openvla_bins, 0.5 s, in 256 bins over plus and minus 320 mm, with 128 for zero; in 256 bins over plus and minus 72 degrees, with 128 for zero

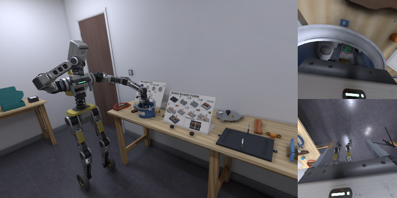R -451 -50 1059, 8 94 33, -63 31 -71, 110. L -40 111 1676, 8 94 33, 65 -30 69, 37. Base. Camera 699, -9 -94 -33

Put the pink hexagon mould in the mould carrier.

128 128 128 128 128 128 255 128 128 128 128 128 128 120 128 128 128
